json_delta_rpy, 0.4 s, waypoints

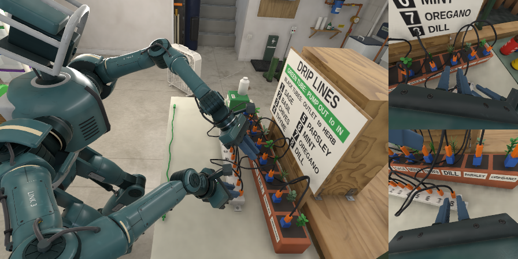R 587 -191 869, 73 31 -60, 41 -91 3, 17. L 648 -115 962, 68 -33 -65, -48 -87 -7, 17. Base. Camera 429 -582 1435, 4 77 -64, 100 -1 6

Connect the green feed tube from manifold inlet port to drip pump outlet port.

{"right": {"position": {"x": -55.2, "y": -13.9, "z": 28.3}, "rotation": {"roll": -17.5, "pitch": 14.1, "yaw": 10.5}}, "left": {"position": {"x": -85.1, "y": 110.6, "z": 17.7}, "rotation": {"roll": 16.5, "pitch": 13.2, "yaw": -9.5}}}
